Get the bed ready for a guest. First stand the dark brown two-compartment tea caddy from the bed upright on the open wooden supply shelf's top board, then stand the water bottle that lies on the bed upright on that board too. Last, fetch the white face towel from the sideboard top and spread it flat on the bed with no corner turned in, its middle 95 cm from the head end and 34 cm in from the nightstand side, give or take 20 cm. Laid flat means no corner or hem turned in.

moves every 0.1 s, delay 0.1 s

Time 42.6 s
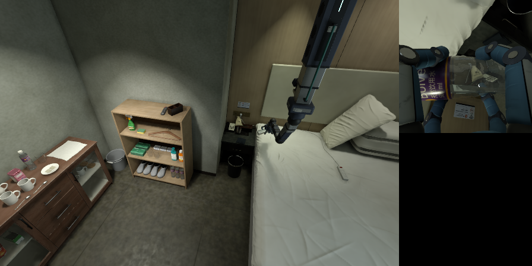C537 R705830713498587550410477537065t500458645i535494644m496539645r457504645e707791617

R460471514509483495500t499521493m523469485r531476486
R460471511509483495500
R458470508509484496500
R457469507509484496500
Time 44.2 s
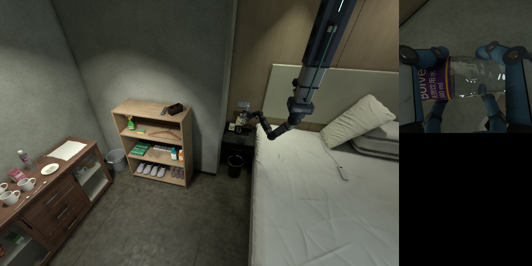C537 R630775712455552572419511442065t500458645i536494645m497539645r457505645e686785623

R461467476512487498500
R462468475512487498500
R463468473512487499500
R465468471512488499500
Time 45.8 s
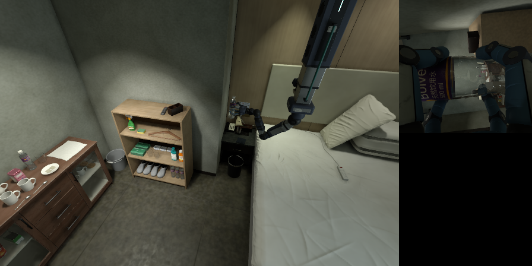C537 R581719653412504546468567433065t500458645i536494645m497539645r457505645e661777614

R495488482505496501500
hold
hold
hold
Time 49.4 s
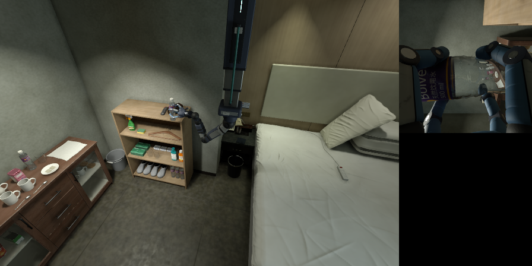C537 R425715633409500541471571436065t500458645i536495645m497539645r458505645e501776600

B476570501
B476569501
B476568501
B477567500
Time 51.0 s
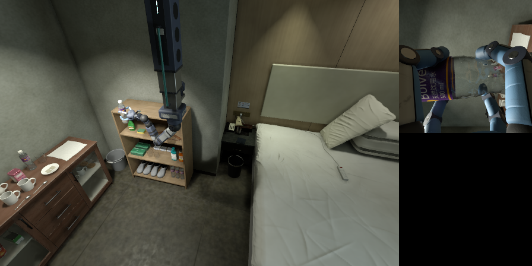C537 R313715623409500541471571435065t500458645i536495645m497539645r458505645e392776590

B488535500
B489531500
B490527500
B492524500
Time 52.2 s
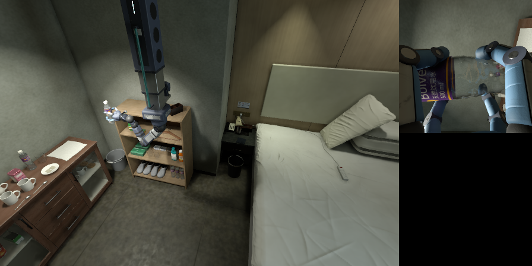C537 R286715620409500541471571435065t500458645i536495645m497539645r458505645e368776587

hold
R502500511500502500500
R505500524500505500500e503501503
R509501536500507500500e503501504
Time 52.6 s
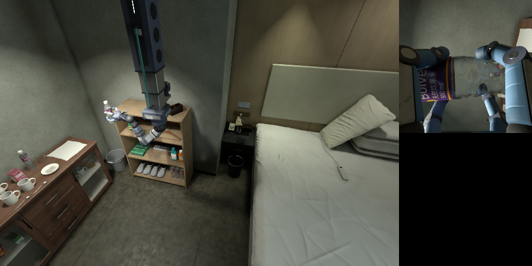C537 R287715623410500543470571436065t500458645i536495645m497539645r458505645e368776588

R512502543500509500500e505500509
R517502549500510500500
R519502549500510500500
R521502548500510500500
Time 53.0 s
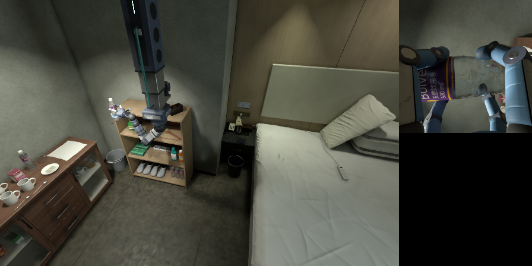C537 R293716642416500554462571440065t500458645i536495645m497539645r458505645e372776594

R522503547500510500500
R524503546500510500500
R526502545500511500500
R528502544500511500500
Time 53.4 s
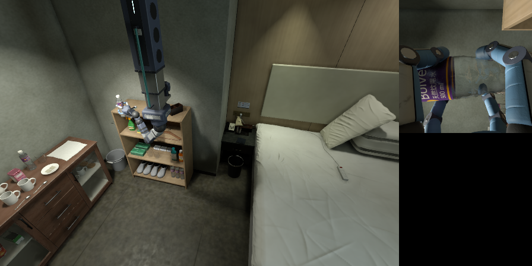C537 R303718663425500566453571447065t500458645i536495645m497539645r458505645e376775600

R529503543500510500500
R531503542500509500500
R532503540500510500500
R534503538500510500500
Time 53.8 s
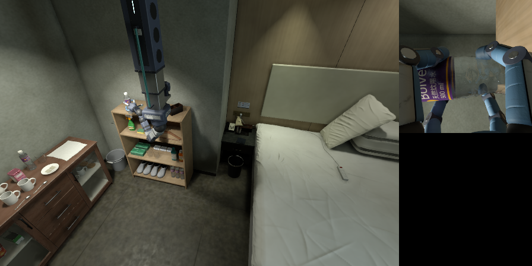C537 R317720682436500576446571454065t500458645i536495645m497539645r458505645e381775606

R535504537500509500500
R537503536500509500500
R537504534500510500500
R537503532500509500500
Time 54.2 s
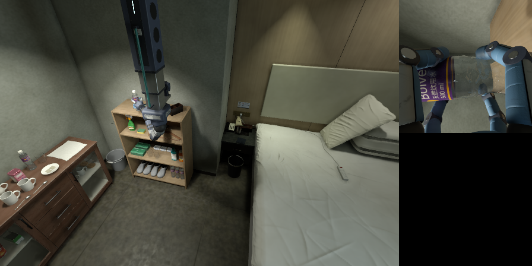C537 R333721698447500585440571462065t500458645i536495645m497539645r458505645e388775611

R536503529500508500500
R531502523500507500500
R523502516500506500500t499522492i469525484m522467483
R513500509
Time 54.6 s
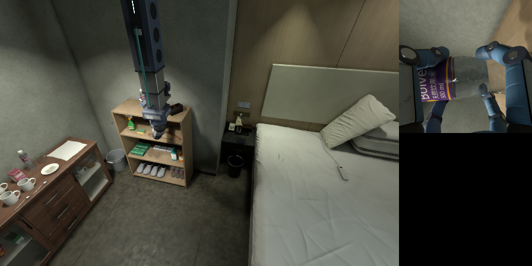C537 R348723709457500590436571469065t500458645i536495645m498539645r458505645e393774614

hold
hold
hold
hold
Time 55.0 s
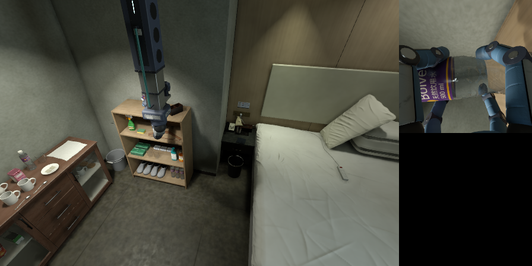C537 R350723711459500591436571471065t500458645i536495645m498539645r458506645e393774614

hold
R499500500
hold
hold
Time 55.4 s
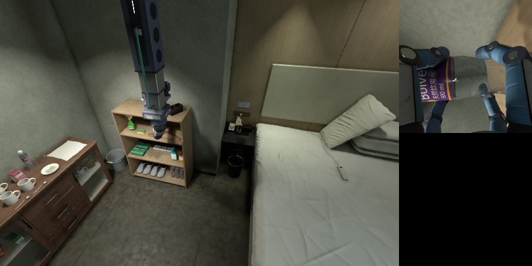C537 R350724711459500591436571471065t500458645i536495645m498539645r458506645e393774614

hold
R500500500
R500502500
R500504500
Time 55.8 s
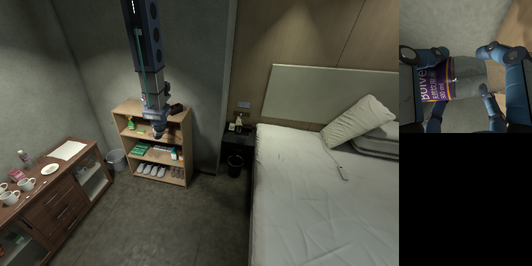C537 R350724711459500591436571471065t500458645i536495645m498539645r458506645e393775614

R500505500
R500505500
R500504500
R500504500
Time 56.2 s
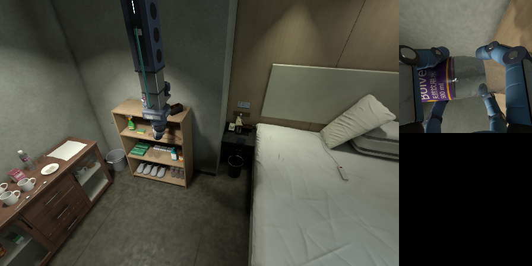C537 R350727710459500591436571471065t500458645i536495645m498539645r458506645e394776612

R499504501
R499505501
R500505500
R500499500
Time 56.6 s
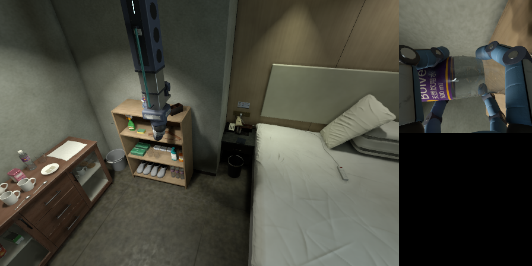C537 R350728711459500591436571471065t500458645i536494645m497539645r458505645e394777611

hold
hold
hold
hold
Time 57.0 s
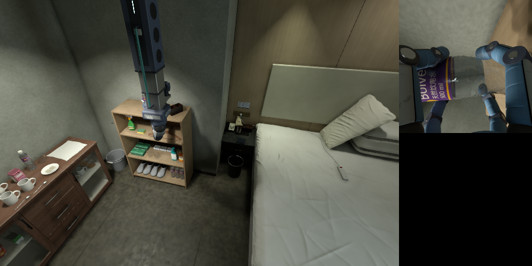C537 R350728711459500591436571470065t500458645i536494645m497539645r458505645e394776612

hold
R500500500t499519494i470519486m516469486r531481488
Rt499508498i487505496m507486496r514495497
Rt500499500i500500501m501500500r500500501
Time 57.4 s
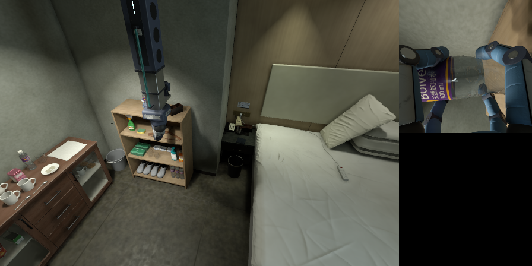C537 R350728711459500591436571471065t500458645i536494645m497539645r458506645e394776612

Ri501501500m501500500r500499500
R501500500m501500500r500498500
Rt500500499i500502500m502500500r500497500
Rt500499500i502502500m502501500r499497500
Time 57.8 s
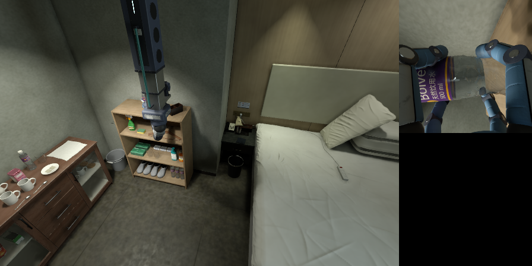C537 R350728711459500591436571471071t500456645i538492645m495542646r454508645e394777612

Rt500494500i508504500m504506500r495496500
Rt500489501i517505501m505512500r490495500
Rt500484501i523505500m505517500r486494500
Rt500485501i518504501m502515501r487495501
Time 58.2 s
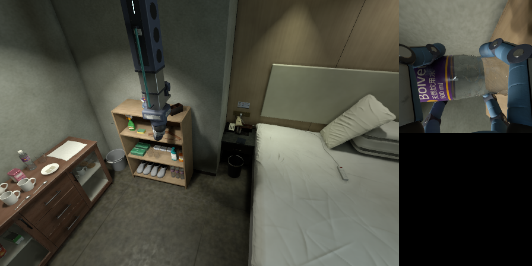C537 R350728711459500591436571471087t500447646i549496646m499550646r448504646e394777612

Rt500484500i512503501m500512501r489497501
Rt500493501
Rt500500501
Rt500504500i501500500
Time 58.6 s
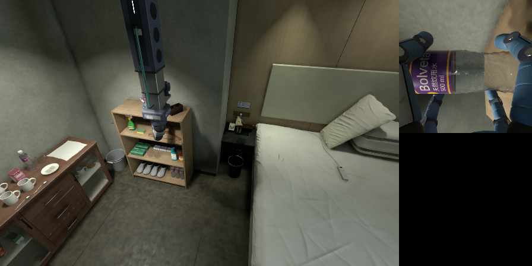C537 R350728711459500591436571471117t500431647i564500647m500564647r435500647e394777612

R502499495
R505498489
R507499483
R509498480
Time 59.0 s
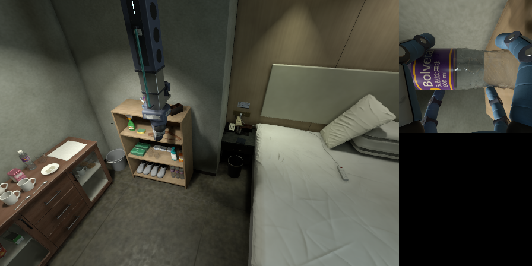C537 R351727707459500591436571471114t500435646i565500647m500564647r435500647e395778609

R512497473
R515496467
R514498470
R510499478
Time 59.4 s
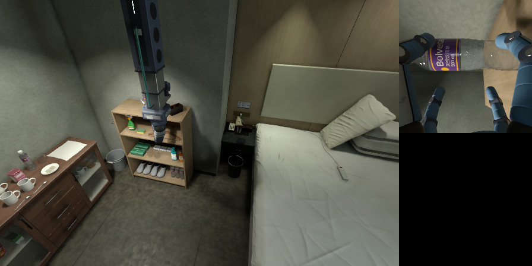C537 R357726695459500591436571471114t500435646i565500647m500564647r435500647e398783604

R506499488
hold
R500499500
hold
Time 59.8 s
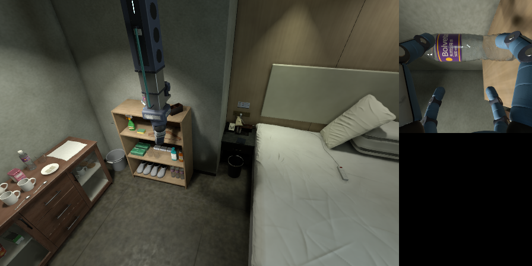C537 R359726690459500591436571471114t500435646i565500647m500564647r435500647e399784603

hold
Rt500498501i506500500m500503500r495500500
Rt500492502i521500498m500509501r479500498
Rt500488502i531500494m500516501r469500494
Rt500484500i540500485m500518500r460500485
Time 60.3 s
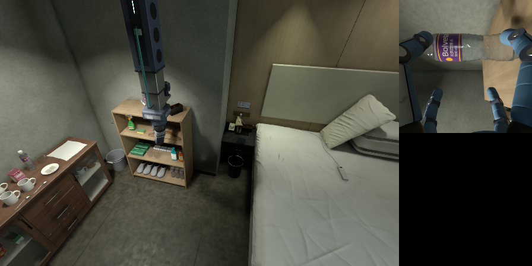C537 R359726690459500591436571471131t500427648i583500646m500574648r417500646e399784603

Rt500489499i527500488r474500488
Rt500491498i516500490m500506499r484500490
Rt500496499i508500493r492500493
Rt500498499
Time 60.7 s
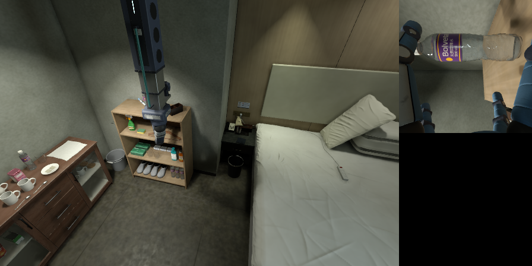C537 R359726690459500591436571471150t500414647i611500632m500586647r389500632e399784603

Rt500502500m500499500
R493501495500499500500t500506500m500496500
R483502489500496500500t500509500m500492500
R472503480499493499500t500510500m500490500
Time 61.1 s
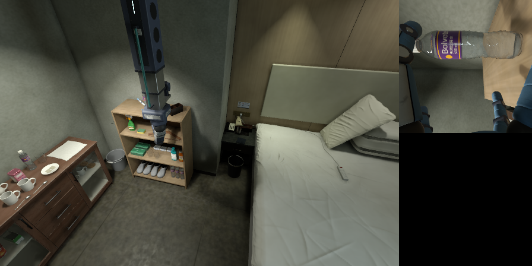C537 R355726688456500590437571469146t500420647i614500629m500581647r386500629e397784601

R465503474498491499500t500510500m500490499
R459504468498490499500t500508500m500490499
R459504465499489499500t500506500m500490500
R460504463499488499500t500505500m500490500
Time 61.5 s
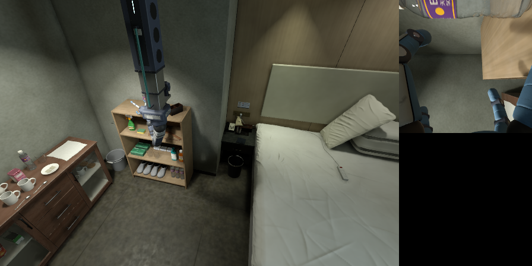C537 R338728674443503582443571458122t500431647i615500629m500568647r386500629e391785596

R462504461498488499500t500505500m500489500
R464504459498488499500t500507500m500489500
R465504457499488499500t500508500m500489500
R466506456499488499500t500508500m500488500
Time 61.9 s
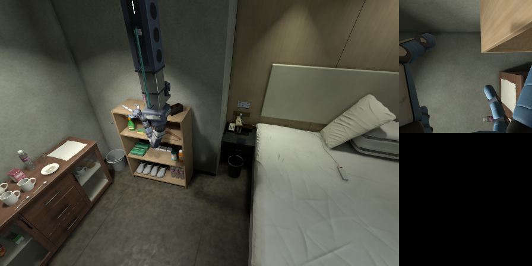C537 R322730657430506571452571447101t500439647i615500629m500556647r386500629e388786591

R468507455498488498500t500507500m500488500
R469511455497488497500t500507500m500488500
R470517456496488497500t500507500m500488500
R472523458494489496500t500508500m500488500
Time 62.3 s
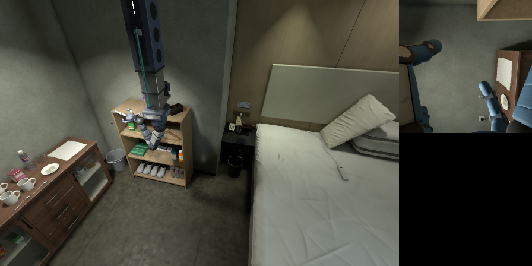C537 R309735638419511557465570437078t500448647i615500629m500542647r386500629e385787584

R474529461493490494500t500509500m500488500
R477535464493491493500t500510500m500494500
R480539467492492492500t500511500m500494500
R482541469491493491500t500511500
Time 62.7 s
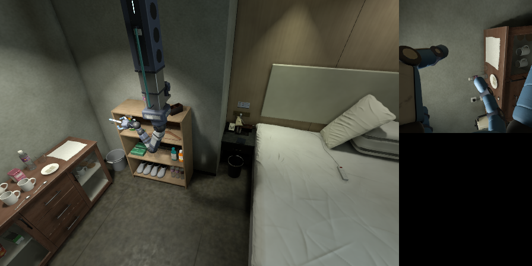C537 R299750622414525544481565426056t500460647i615500629m500532647r386500629e387789577

R484542469492494491500t500511500
R488543469492494491500t500503499m500495499
R490544468492494490500t500509497i496500503m500485495r502500502
R492543467493494490500t500503500i500500501m500500499r499500500
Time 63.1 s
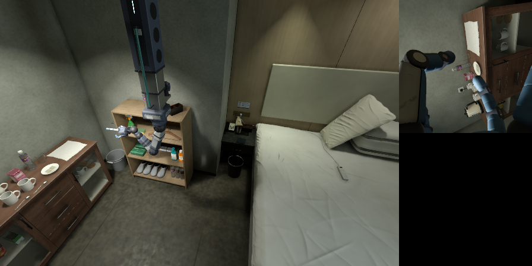C537 R293770609415542532496556417040t500469646i614500630m500525646r386500629e390791572

R495543467493494490500t500504499m500497499r500500501
R498543467493495490500t500499501m500507502r499500499
R500543466494495489500m500505502
R503542466494495489500
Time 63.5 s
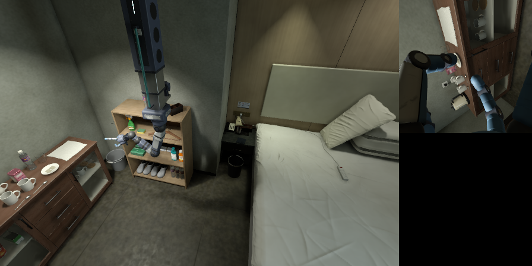C537 R292789594421557521511547413038t500472646i614500629m500526646r388500631e394793568

R506542466495495489500r496500497
R508542466495495489500r496500496
R511542466495495489500r497500497
R513540468496496489500
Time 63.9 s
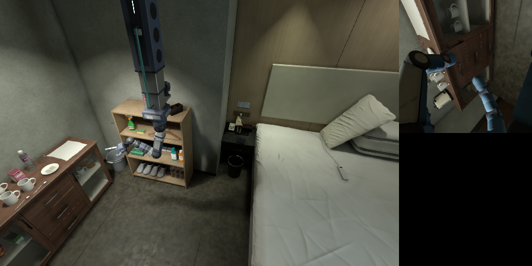C537 R296808580430571510525537411041t500471646i614500629m500528647r386500629e398794565

R515539469496496489500
R514533474497497491500
R512526480498497493500
R507514488499498496500
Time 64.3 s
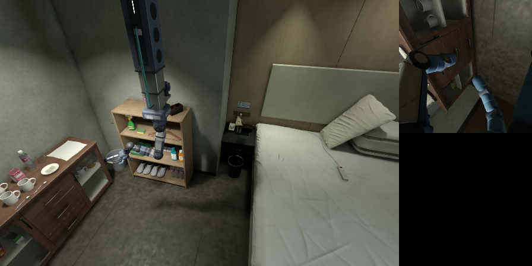C537 R302823569440580504534529411041t500471646i614500629m500528647r385500629e402795563

R502505495
R500501498
hold
hold
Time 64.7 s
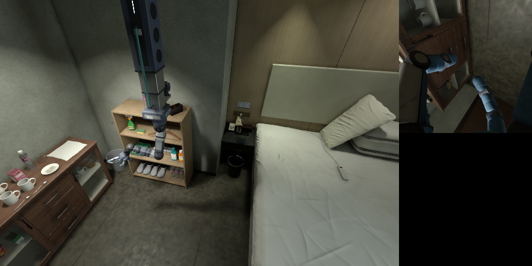C537 R303824567441581503535528411041t500471646i614500629m500528647r385500629e403795563

R500496500e500496500
R500489500e500489500
R500481500e500482500
R500476500e499479500
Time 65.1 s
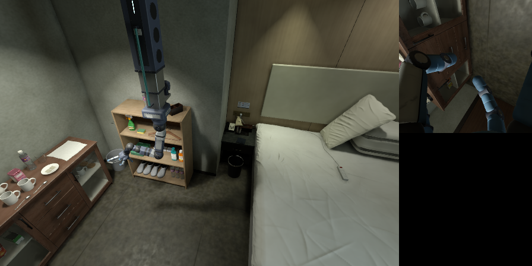C537 R303819567441581503535528411041t500471646i614500629m500528647r385500629e403791562

R500474500e498479500
R499477500e498480500
R500481500e499480500
R500482500e500480500
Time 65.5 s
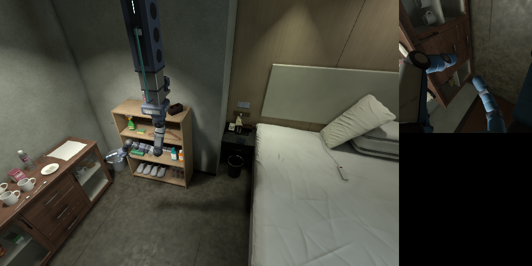C537 R303809567441581503535529411041t500471646i614500629m500528647r385500629e402782562

R500483501e501480500
R500489500e502483500
hold
hold
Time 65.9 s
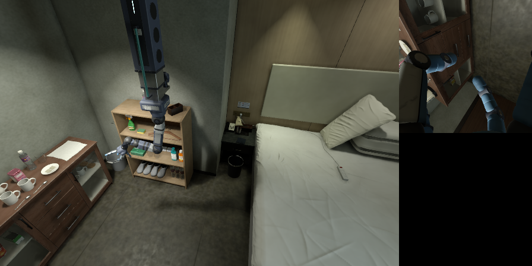C537 R303804567441581503535528411041t500471646i614500629m500528647r385500629e403775562

hold
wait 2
B500501500
B500505500
B500512500
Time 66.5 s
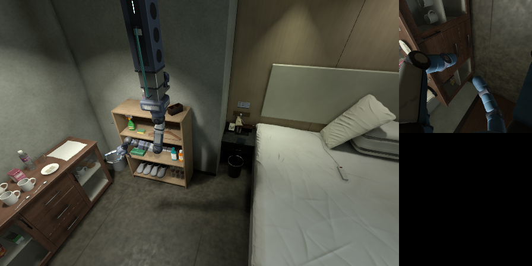C537 R303804567441581503535528411041t500471646i614500629m500528647r385500629e402776563

B500520500
B500527500
B500533500
B500538500
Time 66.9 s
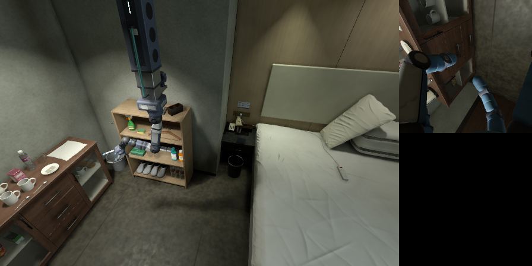C537 R293804569441581503535528411041t500471646i614500629m500528647r385500629e391776565

B500543500
B500549500
B500554500
B500558500
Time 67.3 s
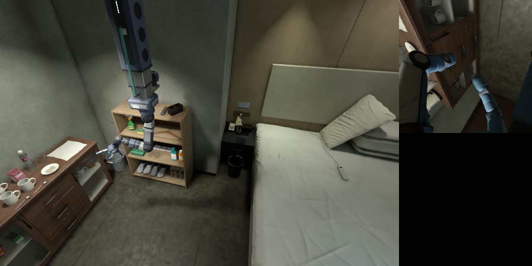C537 R274804574441581503535528411041t500471646i614500629m500528647r385500629e371776570

B500562500
B500565500
B500568500
B500570499
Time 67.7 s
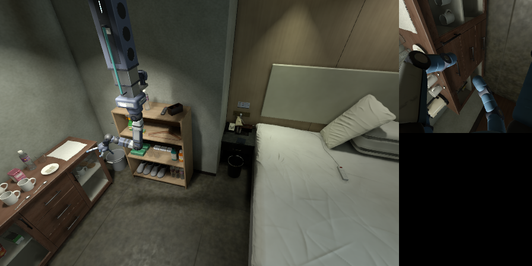C537 R247804581441581503535528411041t500471646i614500629m500528647r385500629e343776577

B500571499
B500571500
B500571500
B500571500
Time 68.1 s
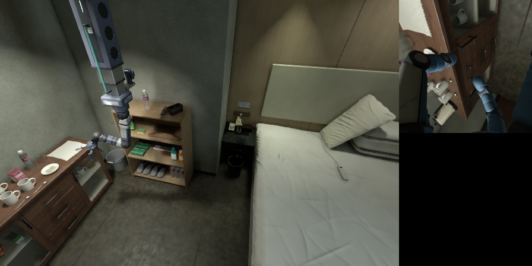C537 R216804588441581503535528411041t500471646i614500629m500528647r385500629e312776584

B500570500
B500568500
B500565500
B500561500
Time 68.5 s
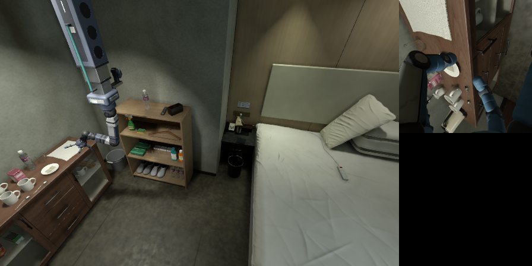C537 R186804595441581503535528411041t500471646i614500629m500528647r385500629e283776591

B500558500
B500554500
B499549500
B499543500
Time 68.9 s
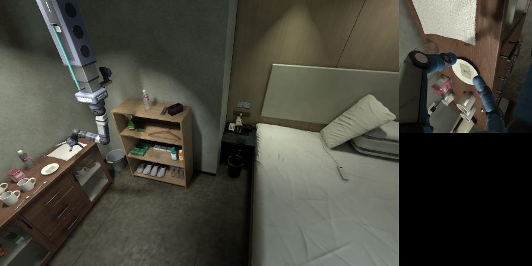C537 R162804601441581503535528411041t500471646i614500629m500528647r385500629e259776597

B500537500
B501532500
B500526500
B500519500
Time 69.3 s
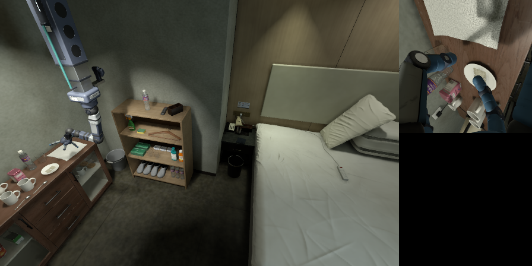C537 R146804605441581503535528411041t500471646i614500629m500528647r385500629e245776600

B500512500
hold
hold
hold
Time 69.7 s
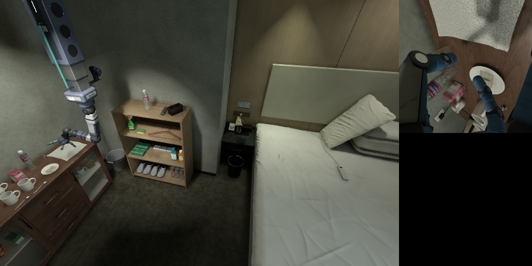C537 R142804606441581503535528411041t500471646i614500629m500528647r385500629e242776601

hold
hold
hold
R498508498500500497500
R496517496499500494500
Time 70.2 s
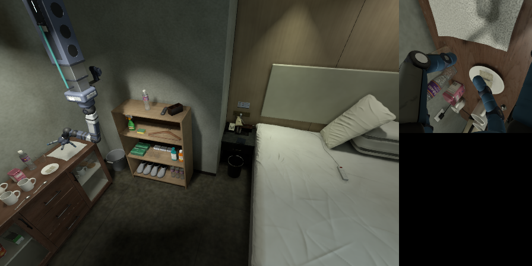C537 R143805606442581503535528411041t500471646i614500629m500528647r385500629e242775601

R495526494499500491500
R495533493499500488500
R496536491499500486500
R496537491499500485500
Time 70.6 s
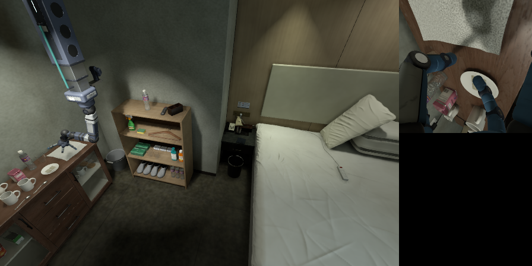C537 R141818603455589501539521410041t500471646i614500629m500528647r385500629e233774600

R496537494499500484500
R495534497499500484500
R496529498500500483500
R498524499500500484500
